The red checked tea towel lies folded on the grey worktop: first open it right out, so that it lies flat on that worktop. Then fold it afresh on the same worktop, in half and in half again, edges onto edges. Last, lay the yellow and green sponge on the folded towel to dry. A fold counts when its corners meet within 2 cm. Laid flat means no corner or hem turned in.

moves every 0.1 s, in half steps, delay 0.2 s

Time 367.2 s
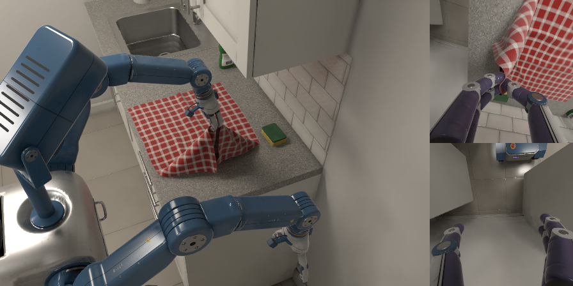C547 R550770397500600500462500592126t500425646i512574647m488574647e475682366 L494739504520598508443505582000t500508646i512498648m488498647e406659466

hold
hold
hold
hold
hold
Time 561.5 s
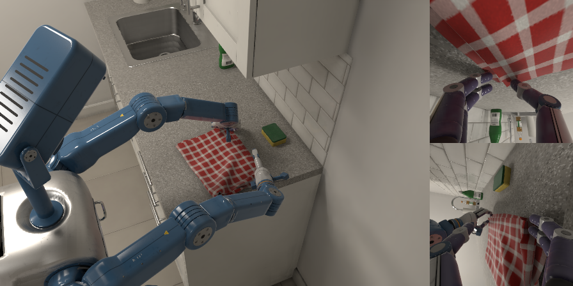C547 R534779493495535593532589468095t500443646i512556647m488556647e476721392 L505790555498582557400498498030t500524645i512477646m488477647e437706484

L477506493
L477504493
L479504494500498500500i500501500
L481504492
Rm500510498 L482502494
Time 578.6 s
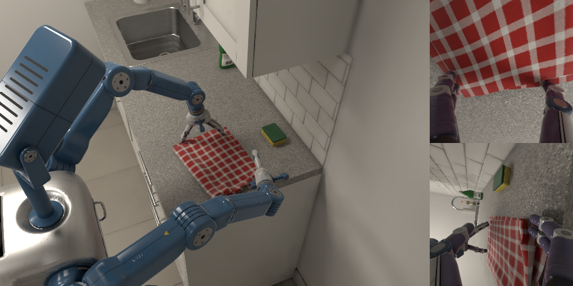C547 R534779493495535593531589468095t500443646i512556647m488555647e476721392 L481790542511599508402512481126t500581643i512414642m488421645e413687500

Lm500512504
Li500499499m500509503
Li500500499m500507501
Lm500506501
Li500499500m500505501
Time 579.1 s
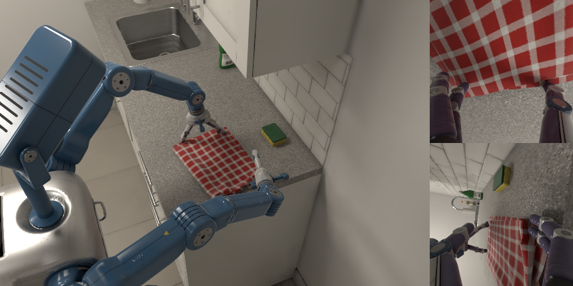C547 R534779493495535593531589468095t500443646i512556647m488555647e476721392 L481790542511599508402512481126t500581643i512410639m488435650e413687500

Lm500505500
Lm500505500
Li500500499m500504500
Li500497498m500505500
Li500498498m500505500
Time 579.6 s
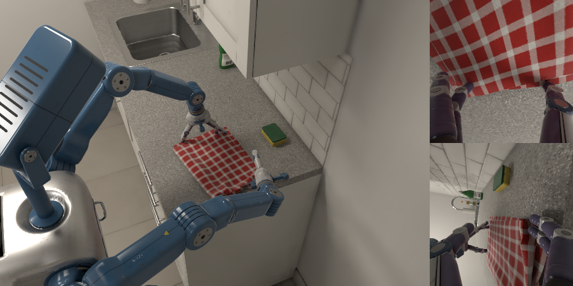C547 R534779493495535593531589468095t500443646i512556647m488555647e476721392 L481790542511599508402512481126t500581643i512409638m488443650e413687500

Li500501500m500505500
Rm500512498 L496506501500502503500i500501500m500505500
L494510499498504507500i500502501
L496512498496502508500m500504499
L494512499498502507500m500503499
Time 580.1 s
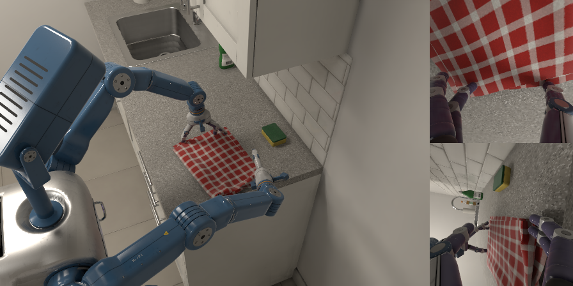C547 R534779493495535593532589468095t500443646i512556647m488556647e476721392 L481791542508599507402509483126t500580643i512408637m488450650e414688499

L494512499498500504500m500503499
Lm500505499
Rm500511498 L493510501498500501500m500506499
Lm500507499
Lm500508499
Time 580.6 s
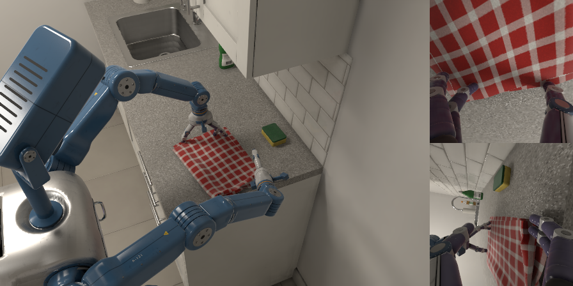C547 R534779493495535593531589468095t500443646i512556647m488556647e476721392 L482791542504600506402505483126t500581643i512409638m488452648e417690499

Lm500508499
Lm500508499
Rm500511497
Lm500506500
hold
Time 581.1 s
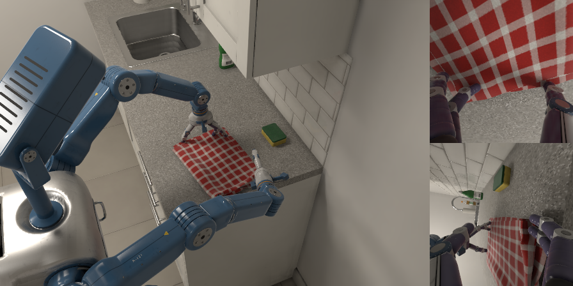C547 R534779493495535593531589468095t500443646i512556647m488556647e476721392 L482792542504600506402505483126t500581642i512409638m488457646e417690499

hold
Rm500512498
hold
Lm500488499
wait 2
Rm500512498 Lm500493500
hold
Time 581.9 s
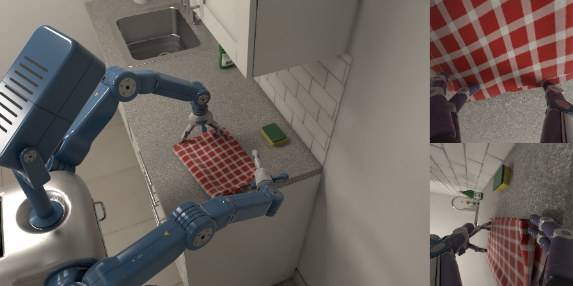C547 R534779493495535593531589468095t500443646i512556647m488555646e476721392 L481792542504600505402504483126t500581643i512409638m488450646e417690499

Lm500496500
Rm500512498 Lm500496500
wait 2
Lm500496500
hold
Rm500512498
Lm500496500
hold
Lm500501501
Lm500499501
Lm500498501
hold
Lm500497500
Lm500496500
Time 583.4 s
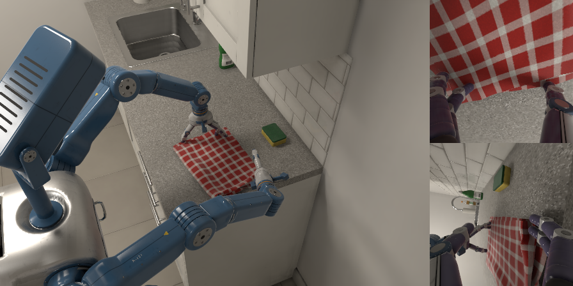C547 R534779493495535593532589468095t500443646i512556647m488556647e476721392 L481792542504600505402504483126t500581643i512409638m488442647e417690499

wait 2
Lm500496500
Rm500513498
Lm500496500
Lm500496500
Lm500496500
Rm500512498 Lm500496500
Lm500496499
Lm500496499
Lm500496499
Lm500497500
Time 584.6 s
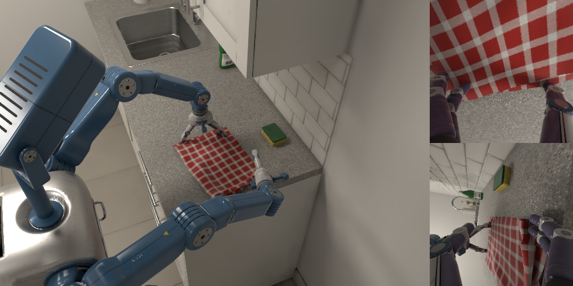C547 R534779493495535593531589468095t500443646i512556647m488556647e476721392 L481792542503600505402504483126t500581643i512409638m488435647e417690499

Lm500497500
Rm500511497 Lm500497500
L493506501500500497500m500497499
L493504501m500496499
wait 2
L493494501m500498500
L493484501m500498500
L496476501m500498500
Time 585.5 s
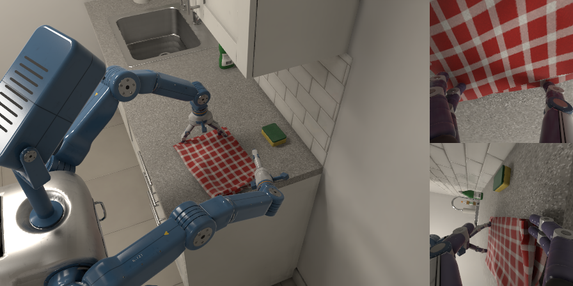C547 R534779493495535593531589468095t500443646i512556647m488556646e476721392 L481792542503600505402504483126t500581643i512409638m488429646e417690499

L496472501m500497499
L494480499m500497499
Rm500510498 Lm500497499
hold
Lm500498500
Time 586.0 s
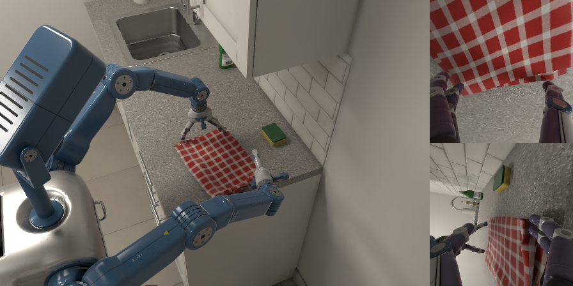C547 R534779493495535593531589468095t500443646i512556647m488556646e476721392 L481787542505600505402506484126t500581643i512409638m488425646e415687498

L496498501503498500500t500491502i500522508m500508501
L505492503507498502500t500490503i500522509
L518486506512498506500t500491502m500507501
L534480511520498509500t500495501i500510502m500505500
Rm500510499 L544478513527498511500t500497500i500507501m500505500
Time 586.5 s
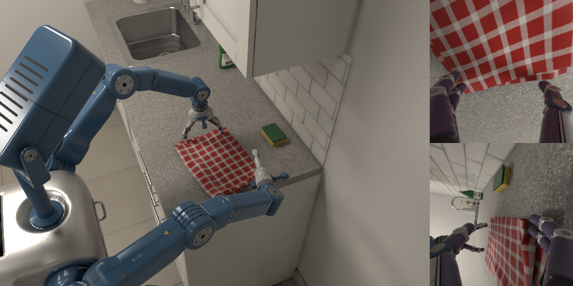C547 R534779493495536593532589468095t500443646i512556647m488556646e476721392 L483785543503600509402505483124t500572645i512429646m488432647e417688497

L548482515530500512500t500498500m500505500
L547488516532500510500t500498500i500505500m500505500
L537500511530500509500t500497500i500505500m500505500
L532512508532500510500t500496500m500505500
L529520505530500509500t500496500i500504500m500505500
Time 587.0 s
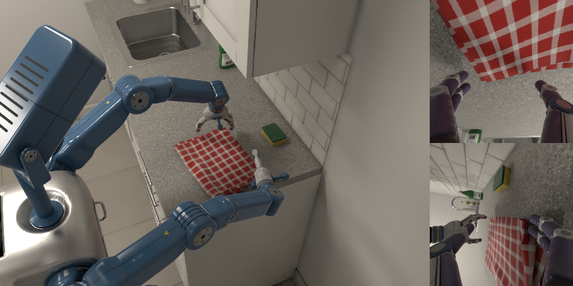C547 R534779493495535593532589468095t500443646i512556647m488556647e476721392 L496782547494594533401499483112t500567646i512438647m488439647e430695488

Rm500509498 L527524504531500506500t500496500i500504500m500505500
L515526503525500506500t500496500i500505500m500505500
Rm500509498 L504526499519500505500t500496500i500505500m500505500
Rm500509498 Lt500496500i500505500m500505500
Lt500496500i500505500m500505500
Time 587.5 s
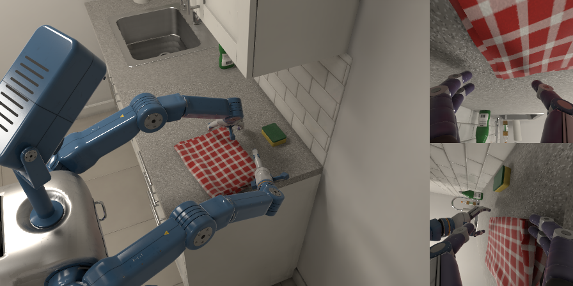C547 R534779493495535593531589468095t500443646i512556647m488556647e476721392 L505786550489583554402499482099t500561646i512444647m488446647e439708482

Lt500496500i500505500m500505500
Lt500496500i500505500m500505500
Lt500496500i500505500m500505500
Lt500496500i500505500m500505500
L472520487t500495500i500505500m500505500
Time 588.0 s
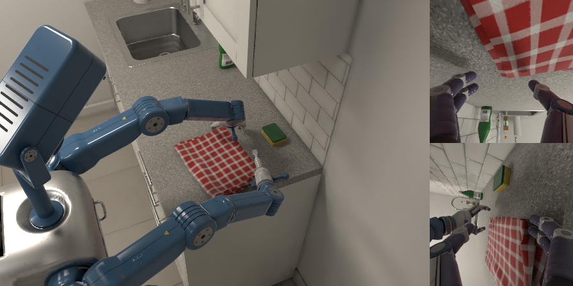C547 R534779493495536593532589468095t500443646i512556647m488555647e476721392 L506785551490582556402500483086t500555646i512451647m488453647e440708482

Lt500495500i500505500m500505500
Lt500495500i500505500m500505500
Lt500496500i500505500m500505500
Lt500496500i500505500m500505500
Lt500496500i500505500m500505500
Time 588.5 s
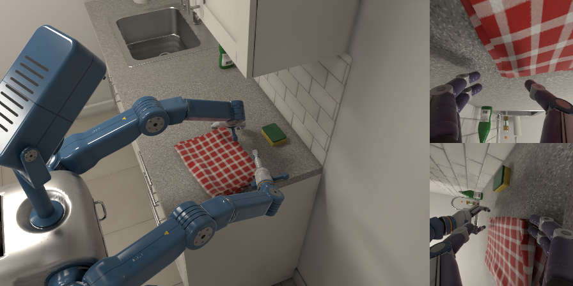C547 R534779493495536593532589468095t500443646i512556647m488555647e476721392 L506785551491582556402501483072t500548646i512458647m488460647e440708482

Lt500496500i500505500m500505500
Lt500496500i500505500m500505500
Lt500496500i500505500m500505500
Rm500510498 Lt500495500i500505500m500505500
Lt500495500i500505500m500505500
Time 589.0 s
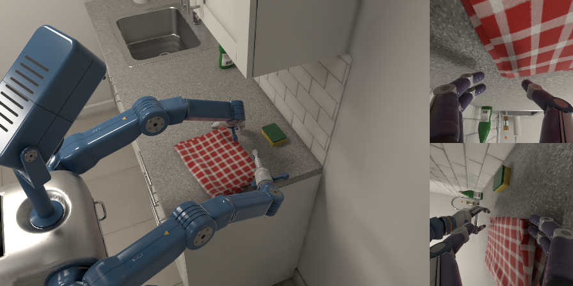C547 R534779493495535593532589468095t500443646i512556647m488555647e476721392 L506785551491582556402501483060t500543646i512465647m488467647e440708482

Lt500495500i500505500m500505500
Lt500495500i500505500m500505500
Lt500495500i500505500m500505500
Rm500511498 Lt500495500i500505500m500505500
Lt500495500i500505500m500505500
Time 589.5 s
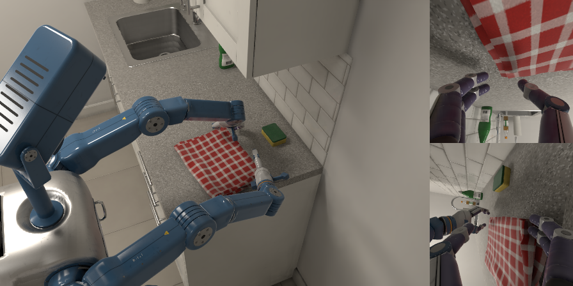C547 R534779493495536593532589468095t500443646i512556647m488555647e476721392 L506785551491582556402501483046t500536646i512471647m488474647e440708482

Lt500494500i500505500m500505500
Lt500494500i500505500m500505500
Lt500494500i500505500m500505500
Lt500494500i500505500m500505500
Lt500494500i500505500m500505500
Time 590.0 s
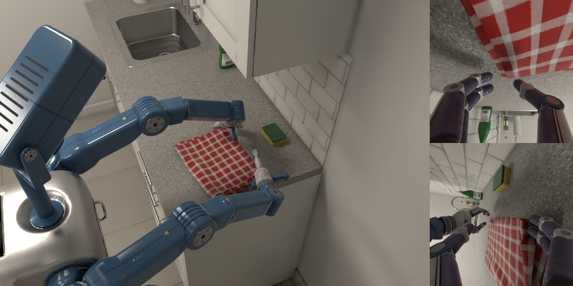C547 R534779493495536593532589468095t500443646i512556647m488555647e476721392 L506785551491582556402501483031t500528646i512478647m488481647e440708482

Lt500494500i500505500m500505500
Lt500494500i500505500m500505500
Lt500494500i500505500m500505500
Lt500494500i500505500m500504500
Lt500494500i500505500
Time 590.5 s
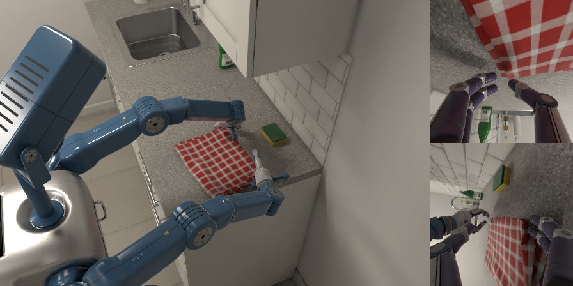C547 R534779493495536593532589468095t500443646i512556647m488555647e476721392 L506785551491582556402501483015t500519646i512485647m488488647e440708482

Rm500512498 Lt500494500
Lt500497499i500502499m500503499
L472520487i500501500m500501500
L472524484t500498500
L472528484m500499500
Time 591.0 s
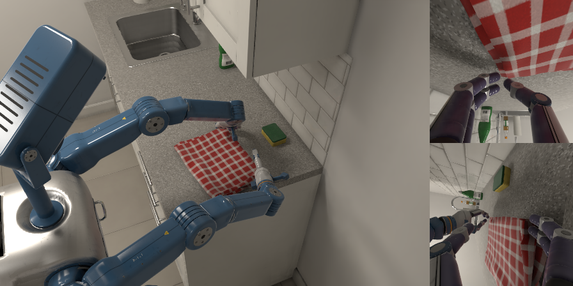C547 R534779493495535593532589468095t500443646i512556647m488556647e476721392 L506785551491582556402501483004t500512645i512490646m488491646e440708482

L470530485
L472530487
L472532487
L472532487
L472532487
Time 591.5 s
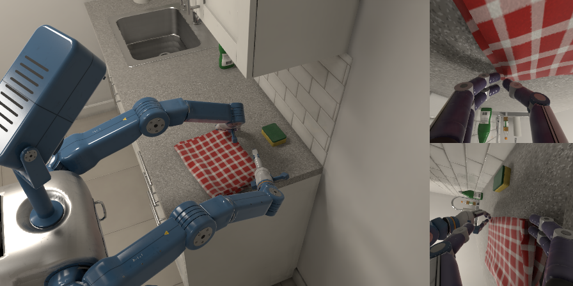C547 R534779493495535593532589468095t500443646i512556647m488556647e476721392 L506788550490582556402500483003t500510646i512490647m488490646e440710482

L470530488
L470528488
hold
L469524487498500507500
L466522486
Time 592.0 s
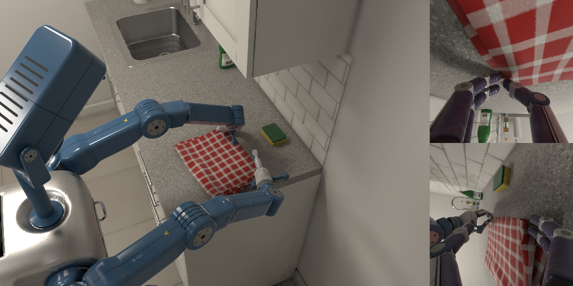C547 R534779493495535593532589468095t500443646i512556647m488556647e476721392 L507790550491582556401501483003t500510646i512491646m488490646e440711482

L465522485498500507500
L465520485
L465520485499500506500
L466518486
L467516488
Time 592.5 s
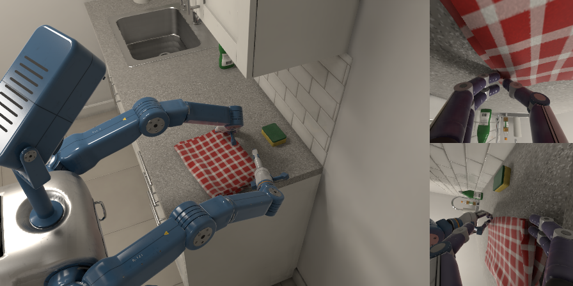C547 R534779493495535593532589468095t500443646i512556647m488556647e476721392 L505790550491582557401501483003t500510646i512489647m488490646e440708481

L471516490498500504500
L471514490
L471512490i500502500
hold
L478512492
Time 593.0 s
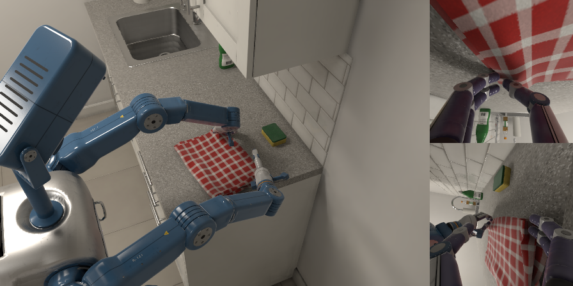C547 R534779493495535593532589468095t500443646i512556647m488556647e476721392 L503790549492582557401502483004t500510646i512489647m488490646e439705481

L479512494
Li500503499
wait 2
L481512492502500509500i500503499
L480514491504502517500
L478516489506504523500
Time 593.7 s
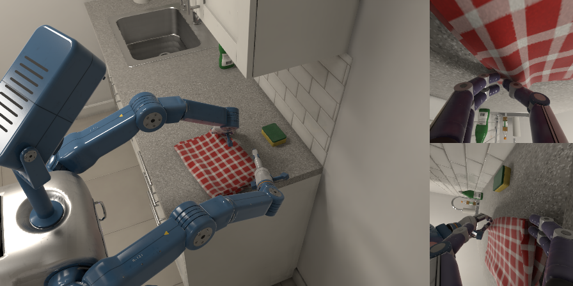C547 R534779493495535593532589468095t500443646i512556647m488556647e476721392 L502790549491582557401501483003t500510646i512490647m488490646e439704481

L477518488506504526500
L474520487506502526500
L472522487504502525500
Rm500511498 L469522487i500500501
L466520486i500499501
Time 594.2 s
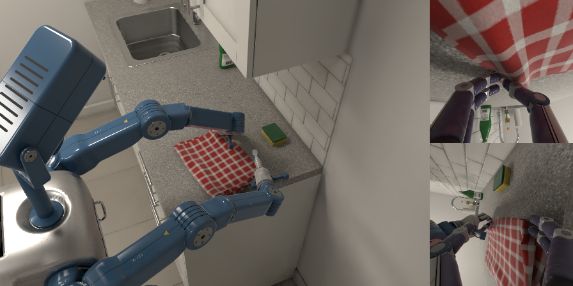C547 R534779493495535593532589468095t500443646i512556647m488556647e476721392 L502790548481576562402487485002t500510646i512492646m488490646e442713479

hold
L464520488i500499501
L467520488i500499501
L468520490498500507500i500498501
hold
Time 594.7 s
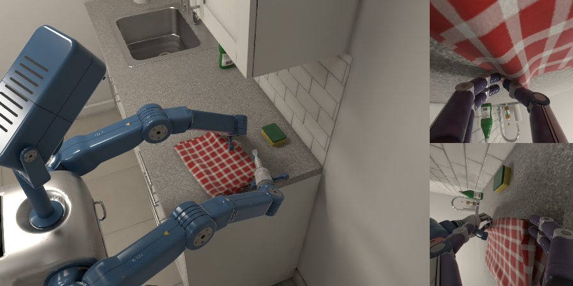C547 R534779493495535593532589468095t500443646i512556647m488556647e476721392 L502790548479574563402485485002t500510646i512492646m488490646e442712478

Rm500510498
L471520490t500504500i500494501m500496501
L475512494497502503500i500493501
L479504496497506497500i500492501m500497500
L483500498497506500500i500493501
L486498499498506504500i500499500
